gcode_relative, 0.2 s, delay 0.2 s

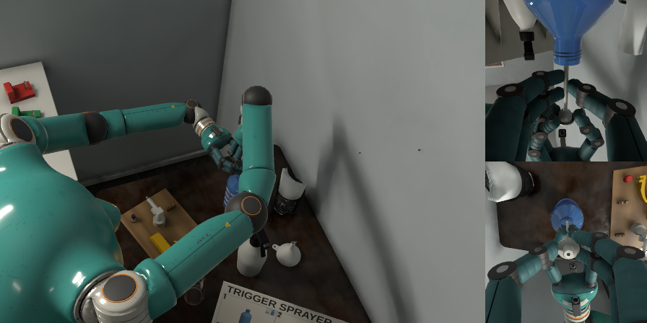R 586 6 938, 0 -1 -100, -100 4 0, 16, tips 0 -17 145, 12 16 146, -12 17 147. L 583 14 885, 2 -100 -1, 100 2 3, 0, tips 0 9 145, 12 -9 146, -12 -8 147. Base. Camera -138 -643 2300, 42 39 -82, 78 -62 11

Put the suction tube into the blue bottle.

T1 G91 G1 X0.0 Y0.0 Z0.0 A0.0 B0.0 C0.0 S2.5
T2 G91 G1 X0.0 Y0.0 Z0.0 A0.0 B0.0 C0.0 S8.3
T2 M100 (thumb) 0.0 3.1 0.3
T2 M100 (index) 0.0 -3.0 0.1
T2 M100 (middle) 0.0 -3.2 0.2
